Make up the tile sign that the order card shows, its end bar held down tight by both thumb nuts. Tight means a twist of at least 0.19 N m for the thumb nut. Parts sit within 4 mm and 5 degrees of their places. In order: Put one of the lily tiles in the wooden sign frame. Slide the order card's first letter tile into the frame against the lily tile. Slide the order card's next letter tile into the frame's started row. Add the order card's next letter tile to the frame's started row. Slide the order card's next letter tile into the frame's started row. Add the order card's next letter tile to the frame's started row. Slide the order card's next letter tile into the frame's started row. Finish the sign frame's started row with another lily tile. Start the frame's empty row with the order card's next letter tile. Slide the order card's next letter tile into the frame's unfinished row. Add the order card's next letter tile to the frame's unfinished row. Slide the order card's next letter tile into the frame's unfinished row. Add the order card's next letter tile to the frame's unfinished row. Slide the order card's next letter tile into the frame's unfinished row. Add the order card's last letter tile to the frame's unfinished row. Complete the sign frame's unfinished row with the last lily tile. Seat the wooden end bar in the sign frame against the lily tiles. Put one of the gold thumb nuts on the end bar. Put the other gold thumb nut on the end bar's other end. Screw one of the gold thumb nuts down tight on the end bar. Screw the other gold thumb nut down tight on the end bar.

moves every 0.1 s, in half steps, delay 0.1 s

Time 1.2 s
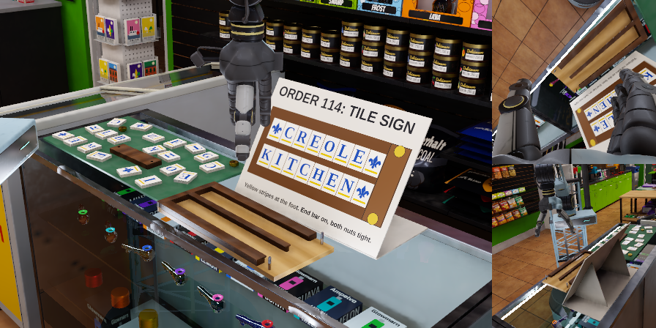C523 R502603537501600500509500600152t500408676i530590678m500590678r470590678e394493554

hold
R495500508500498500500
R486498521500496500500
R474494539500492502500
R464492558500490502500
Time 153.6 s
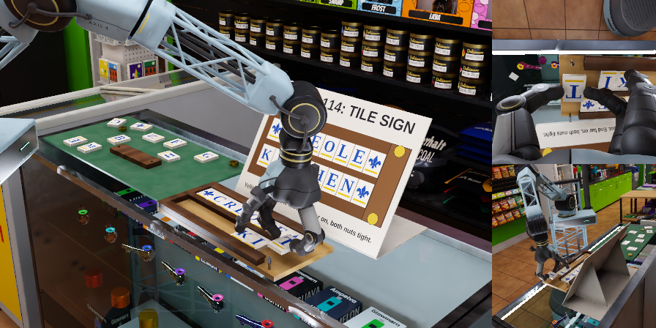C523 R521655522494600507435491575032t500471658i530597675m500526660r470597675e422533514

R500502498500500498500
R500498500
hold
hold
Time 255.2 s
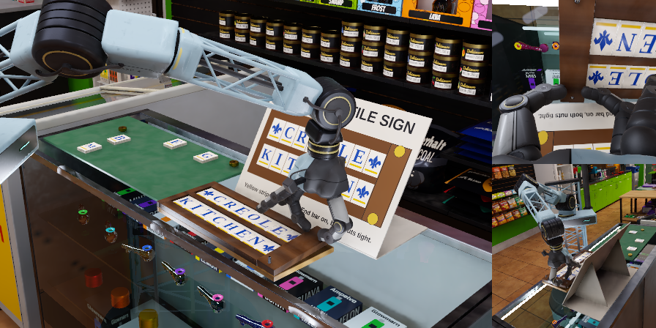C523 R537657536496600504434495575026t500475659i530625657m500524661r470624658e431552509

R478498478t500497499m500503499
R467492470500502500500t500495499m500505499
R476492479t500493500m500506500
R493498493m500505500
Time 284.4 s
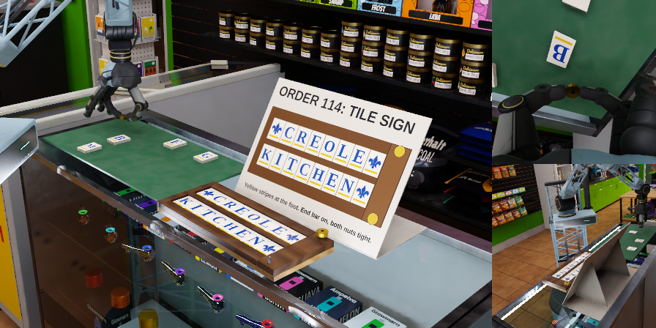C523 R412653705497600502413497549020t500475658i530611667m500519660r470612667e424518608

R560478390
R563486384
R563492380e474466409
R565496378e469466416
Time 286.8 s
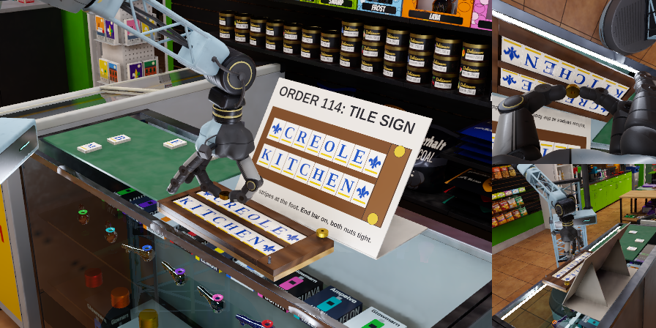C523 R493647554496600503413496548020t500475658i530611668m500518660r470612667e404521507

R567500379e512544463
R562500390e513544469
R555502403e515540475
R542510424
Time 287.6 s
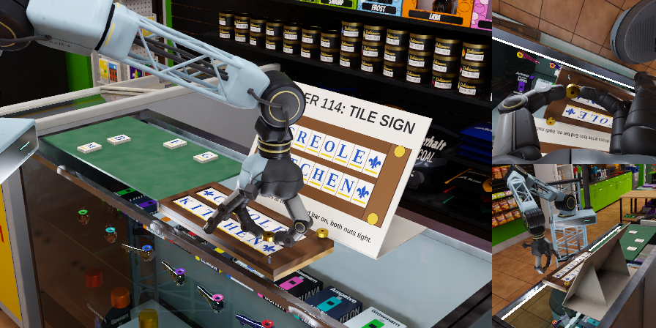C523 R513650516497600503413496548020t500475658i530611668m500518660r470612667e409538496

hold
R500500502
hold
hold
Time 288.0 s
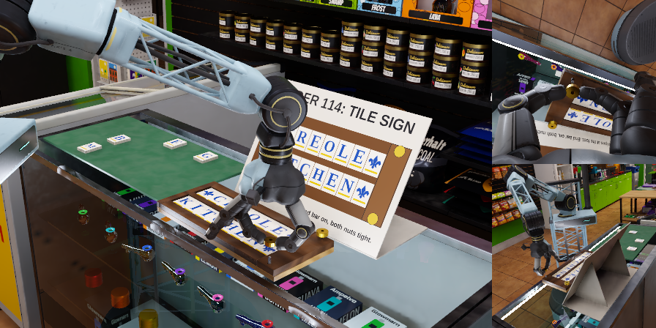C523 R513652515497600502413496548020t500475658i530611668m500518660r470612667e410538495

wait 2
R498508500
R498516500
R498522500
R500520500
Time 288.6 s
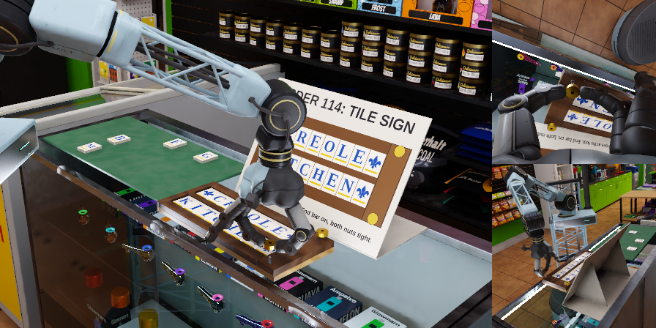C523 R513654515497600502413497548020t500475658i530611668m500518660r470612667e410539495

R500514500
R500508500
R500504500
hold
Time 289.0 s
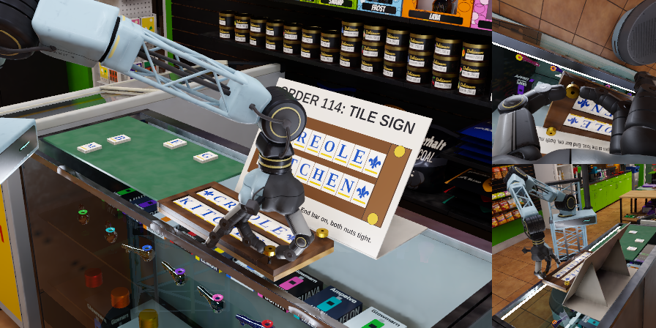C523 R513656515497600502413497549020t500475658i530611668m500518660r470612667e411540495

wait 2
R498502502
R498504502
R500506500
R500506500
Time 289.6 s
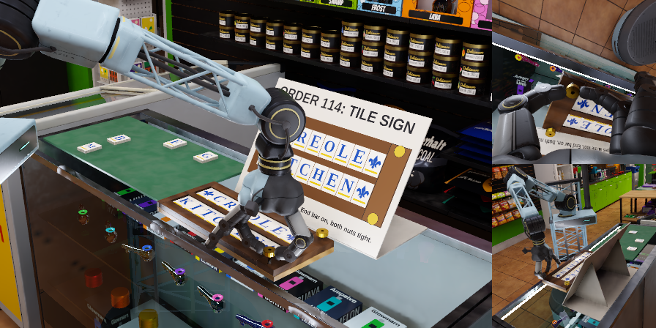C523 R513657516497600502413497549020t500475658i530611668m500518660r470612667e411540495

R500508500
R500506500
R500506500
R500506500
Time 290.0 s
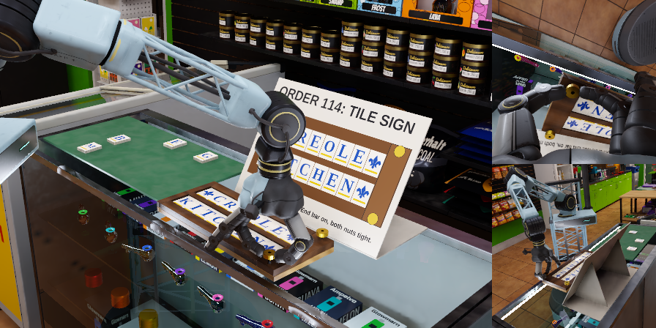C523 R513658515497600502413497549020t500475658i530611668m500518660r470612667e411541495

R500506500
hold
hold
hold
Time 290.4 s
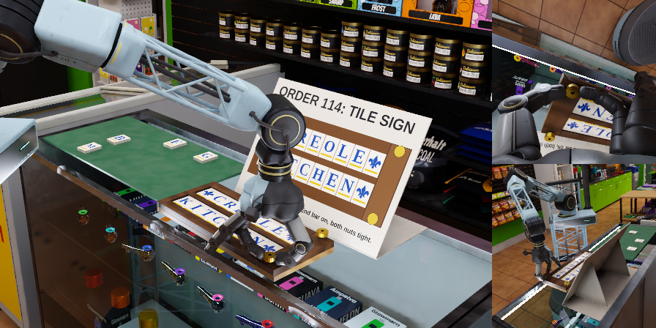C523 R513660515497600502413497548020t500475658i530611668m500518660r470612667e412542495

Rm500499500
Rt500499500m500499500
Rm500501500
hold
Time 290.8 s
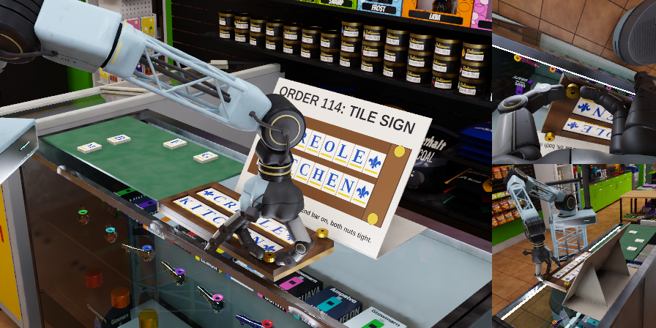C523 R513660515497600502413497549021t500474658i530611668m500519661r470612667e412542495

Rt500499500m500501500
Rt500498500m500502500
Rt500495500i500501499m500505500r500501499
Rt500495500i500507495m500507499r500507495
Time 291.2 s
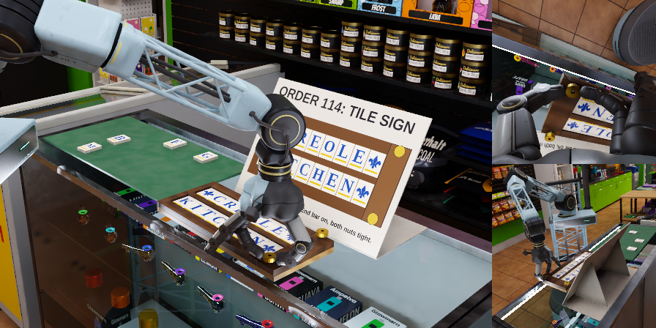C523 R513660515497600502413497549024t500473658i530611668m500521661r470612667e412542495

Rt500497500i500510492r500510493
Rt500499500i500510492r500510493
Rt500501500i500507494r500506495
Rr500503497
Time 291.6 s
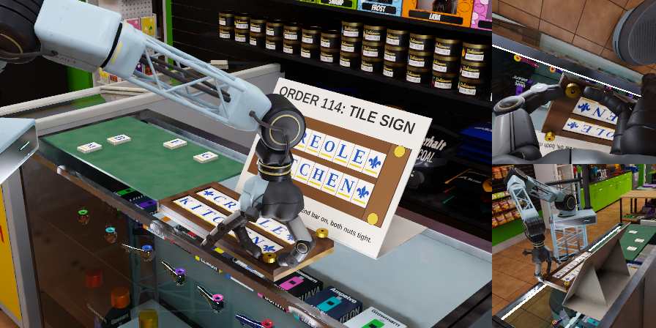C523 R513659515497600502413497548034t500469657i530621660m500527660r470622659e412542495

R500498502i500503498r500503497
R500492502r500504496
R500486500
R500480500
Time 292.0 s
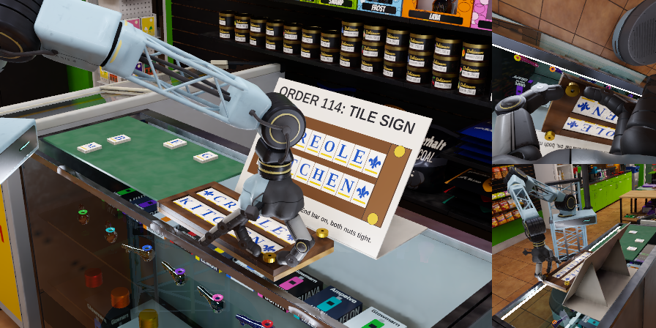C523 R513659516497600502413497548033t500470658i530625657m500527660r470621660e411541495

R500484500r500505496
R500490500
Rr500503497
hold
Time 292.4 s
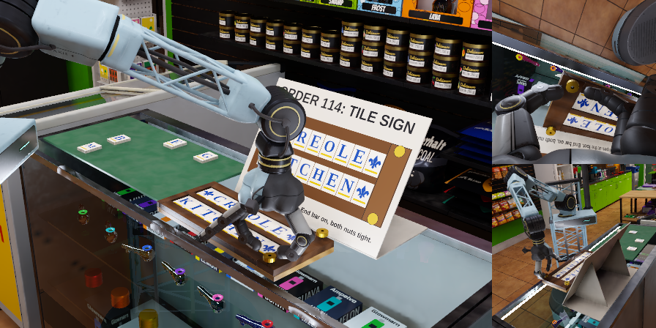C523 R513656515497600502413497548033t500470658i530625657m500527660r470625657e411540495

hold
R500486502
R500472500
R500462500e490488501
R498468500
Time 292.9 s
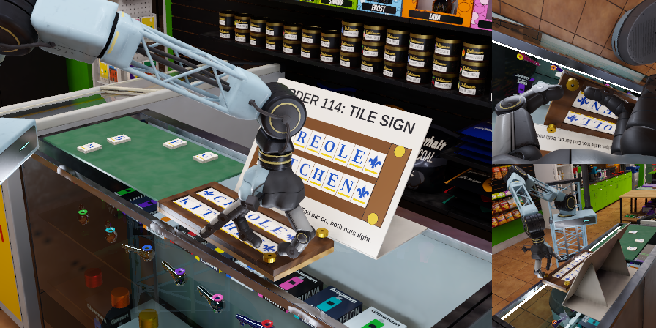C523 R513653516497600502413497548033t500470658i530625657m500527660r470625656e410538496

R500480500
R500492500
hold
hold
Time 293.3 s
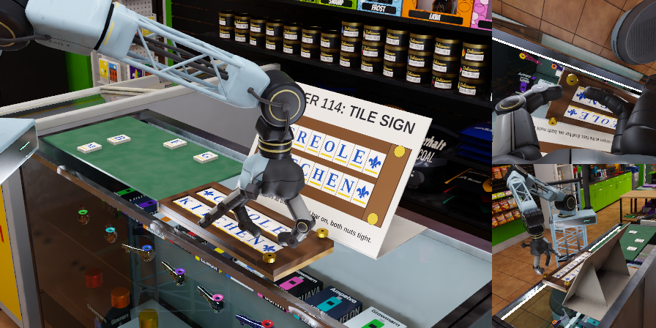C523 R513649516497600502413497548033t500470658i530625657m500527660r470625656e409537496

hold
Rt500498503m500503503
Rt500486513m500516513
Rt500465520m500539519
Rt500446516m500548515
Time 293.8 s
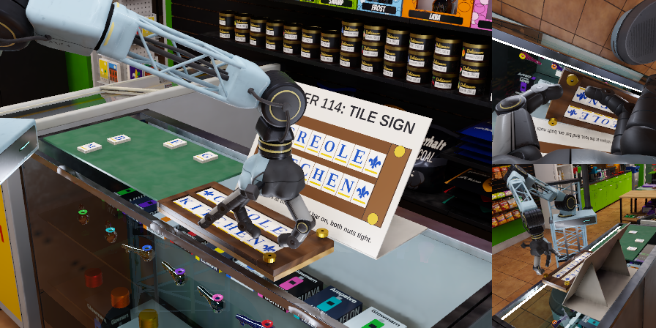C523 R513649516497600502413497548041t500467662i530625657m500532665r470625656e409537496

Rt500452507m500541506
Rt500470499m500525499
Rt500486497m500514498
Rt500495498
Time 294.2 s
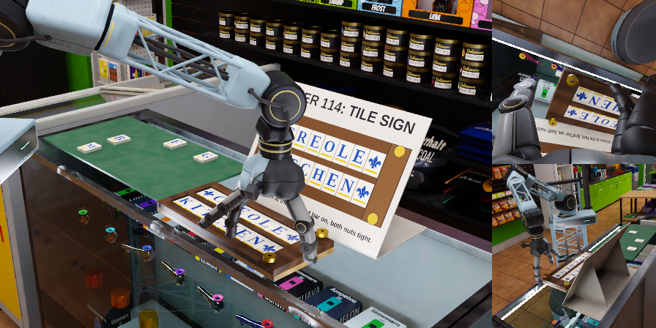C523 R513649516497600502413497548151t500411677i530625657m500586679r470625656e409537496

hold
Rt500502499m500496500
Rt500506499m500492500
Rt500509500m500489500
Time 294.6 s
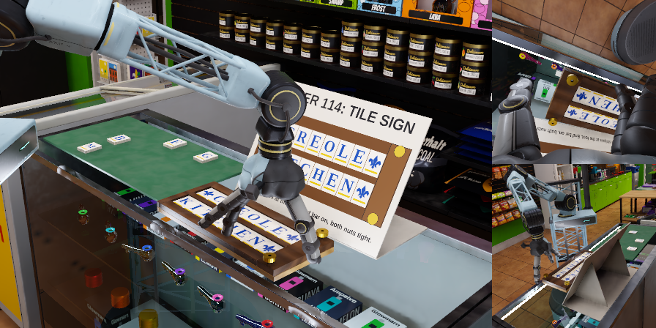C523 R513649516497600502413497548152t500409676i530625657m500590678r470625656e409537496

R500502500t500510499m500490499
R500502500500502500500t500510500m500490500
Rt500508500m500490500
R500500500498502500500t500507500m500489500
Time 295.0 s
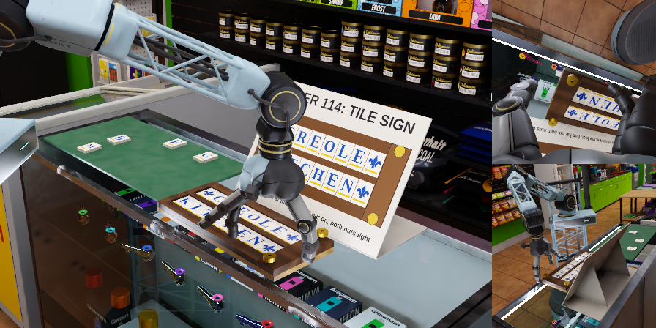C523 R513649515497600502413497549132t500421676i530625657m500576678r470625656e409537496

R500502500498502500500t500506500m500489500
Rt500507500m500489500
R500502500500502500500t500507500m500489500
R500502500500504498500t500508500m500489500
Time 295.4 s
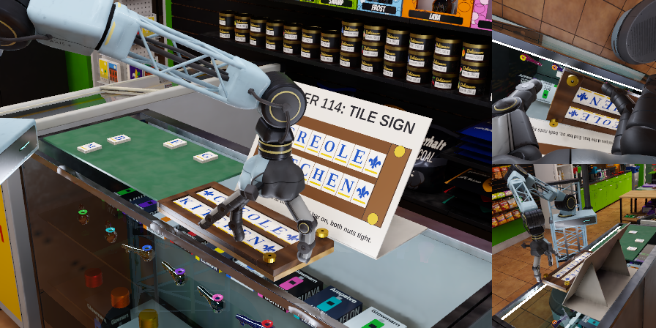C523 R513650515497600501414497550111t500428677i530625657m500562678r470625656e409537496

Rt500508500m500489500
Rt500509500m500489500
R500502500500502500500t500509500m500488500
Rt500509500m500488500
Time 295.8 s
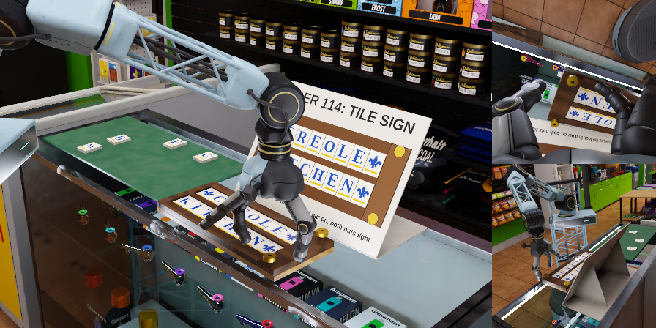C523 R513650515498600501414498552089t500437677i530625657m500549678r470625656e409537496

R500502502500504500500t500509500m500488500
R500502502t500509499m500488499
R500502500t500509499m500488499
R500502500t500510500m500495500
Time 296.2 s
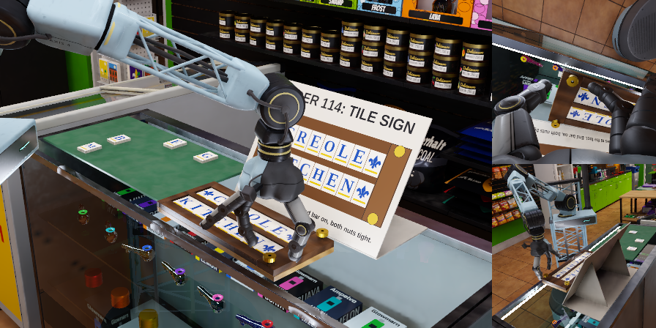C523 R513650516498600501416498554065t500447676i530625657m500535678r470625656e409537496

R500502500500502500500t500511500m500496500
Rt500512500m500497500
Rt500512500m500497500
Rt500512500
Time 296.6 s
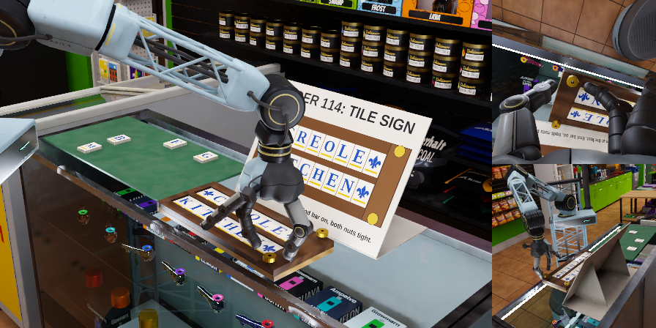C523 R513651516498600501416498554044t500460676i530625657m500527678r470625656e409537496

Rt500502500m500497500r500499501
Rt500502499i500497503m500495499r500494505
Rt500503500i500500499m500500501r500500501
Rt500501500i500500499m500501500
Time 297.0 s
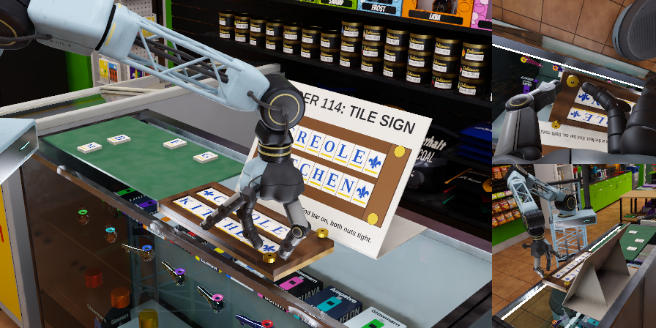C523 R513651516498600501416498554035t500466676i530624657m500524678r470624658e409537496

Rt500503499i500498501m500498499r500499501
Rt500501500i500502499m500501500r500501499
Rm500501500r500501499
Rt500502500i500498502m500498500r500499501
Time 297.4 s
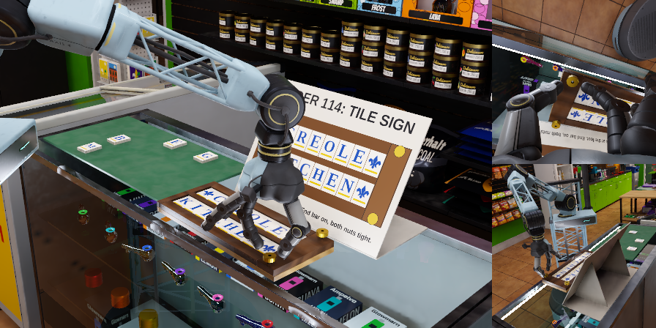C523 R513651516498600501416498554031t500469675i530623658m500524677r470623659e409537496

Rt500503499i500495504m500495498r500494505
R500506498t500506498i500493506m500491497r500492506
R500514498t500502500i500505496m500504501r500503498
R500520498i500505496
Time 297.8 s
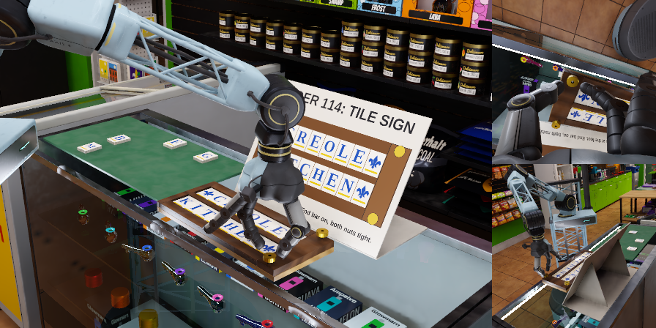C523 R513651516498600501416498554025t500471675i530617664m500520676r470619662e409537496

R500520500m500507502
R500514502i500505496
R500508502m500499500
Rt500504500m500495500
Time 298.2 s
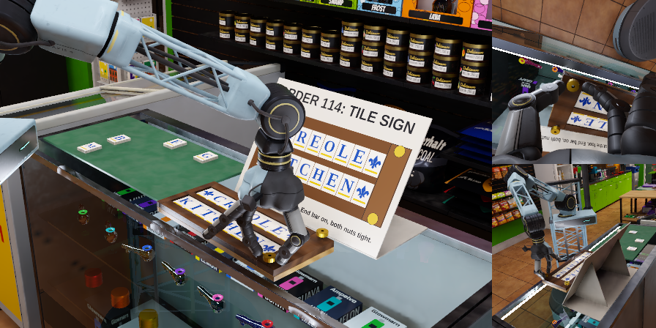C523 R513655515498600501416498554030t500472675i530622660m500526678r470623658e410539496

hold
Rm500495500
Rt500504500m500495500
Rt500499500m500495500
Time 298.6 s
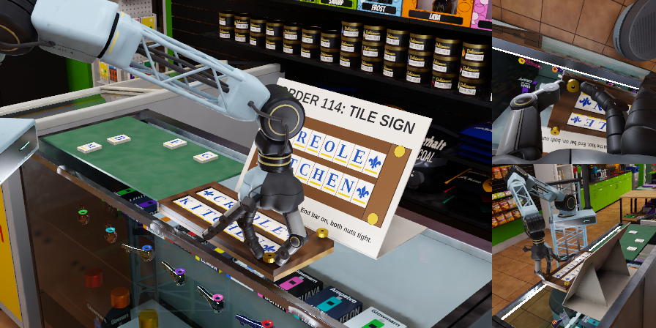C523 R513655515498600501416498554023t500475675i530622659m500521678r470623658e410539496

Rm500495500
Rt500502499i500502498m500496498r500501499
Rt500507498i500499501m500492496r500498502
Rt500510497i500494505m500489495r500494505
Ri500491507r500491507
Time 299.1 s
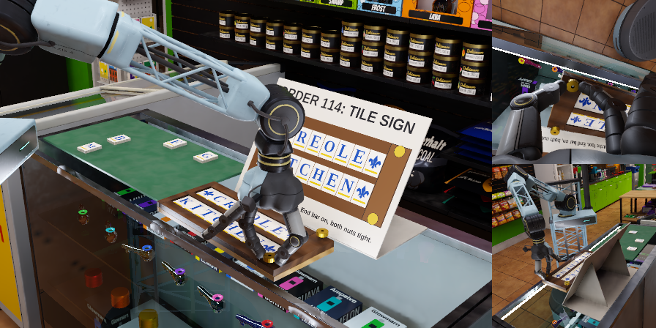C523 R513655515498600501416498554020t500475675i530622660m500518678r470622659e410539496

Ri500491507m500489496r500491507
Rt500508498i500492506m500488496r500494504
Ri500492505r500497502
Ri500495503
